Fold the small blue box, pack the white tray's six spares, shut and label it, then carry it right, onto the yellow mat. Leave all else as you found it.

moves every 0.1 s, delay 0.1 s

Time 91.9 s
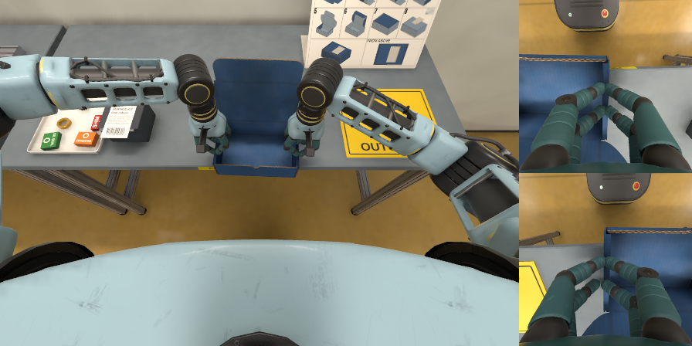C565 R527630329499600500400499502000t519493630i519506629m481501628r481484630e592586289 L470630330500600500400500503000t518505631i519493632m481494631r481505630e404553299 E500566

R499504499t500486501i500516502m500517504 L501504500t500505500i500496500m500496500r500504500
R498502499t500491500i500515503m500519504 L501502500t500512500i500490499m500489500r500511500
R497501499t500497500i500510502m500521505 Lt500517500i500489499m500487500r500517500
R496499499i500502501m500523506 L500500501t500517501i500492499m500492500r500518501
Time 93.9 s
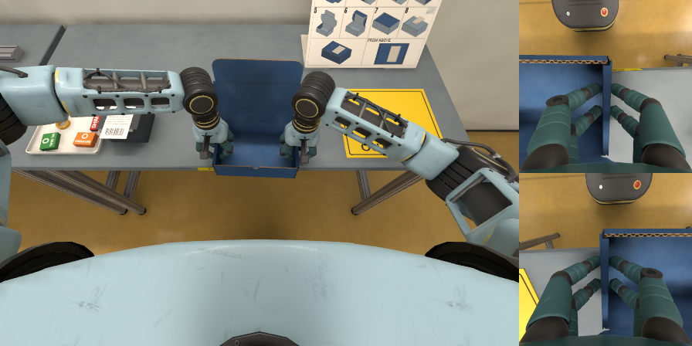C566 R526637327500600500400500504008t519488632i519512631m481513631r481487631e590588287 L470637330500600500400500504010t518513631i519486631m481488631r481513631e405556298 E500566

Ri500500499m500495500r500499500 Li500504501m500500499r500501500
Rt500504499i500496498m500498499r500504499 Li500504501m500499500
Rt500508498i500491496m500494497r500509496 Lt500499499i500500499m500502499r500498499
Rt500511496i500487494m500489494r500514494 Lt500495498i500505497m500508497r500492497
Ri500486494m500488494r500514494 Lt500492497i500510495m500513495r500488495
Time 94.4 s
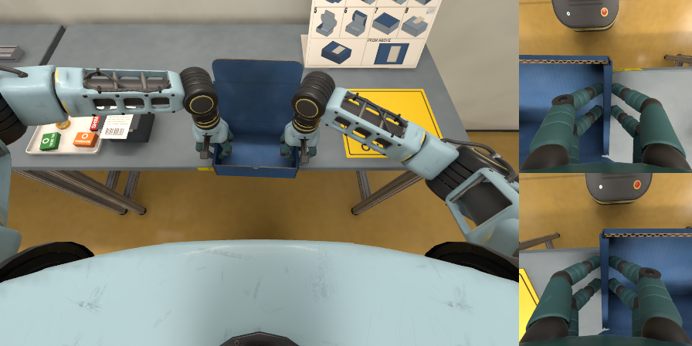C566 R526637327500600500400500504006t519489631i519511631m481511631r481488631e590588287 L470637330500600500400500504008t518514631i519490632m481489631r481514631e405556298 E500566

Rr500513495 Lt500491497i500512494m500514494r500486494
hold
R498500506 L499499506i500511495r500487495
R496500519500499500500 L497499518501499500500
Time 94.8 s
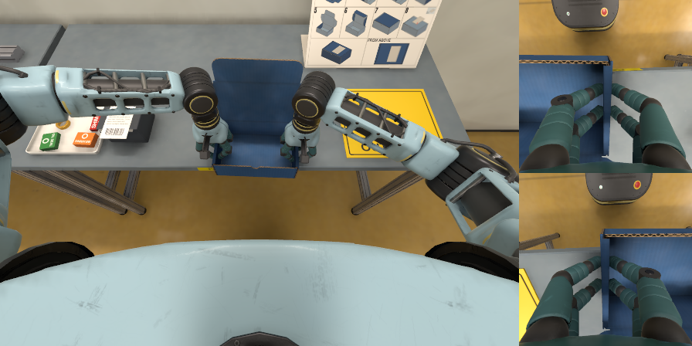C566 R526637327500600500400500504005t519490631i519510631m481510630r481489631e590588287 L470637330500600500400500504005t518512630i519491630m481491631r481512631e405556298 E500566

R494500531 L495499530e510499506
R492499538 L493500536e512499507
R492499540501499500500 L492500538500498500500e513500507
R492499540501498500500 L492499538e514502507
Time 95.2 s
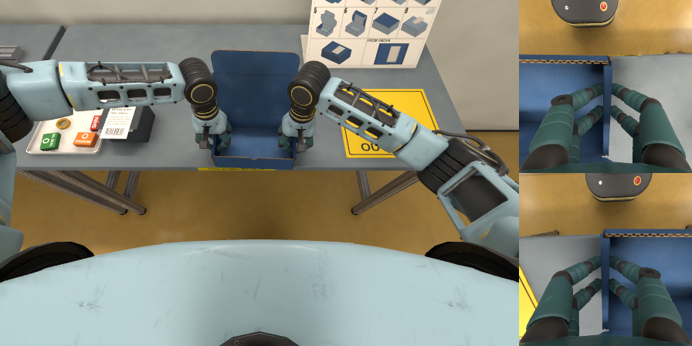C566 R524637336500600499400500503005t519489631i519510631m481510630r481489631e585587291 L468637338500600500400500503005t518512631i519491630m481491631r481512631e407556300 E500566

R492499540 L492499537e515503507
R492499540 L493499538501499500500e518503508
R492499538501499501500 L493499536501498500500
R493499534 L494499532
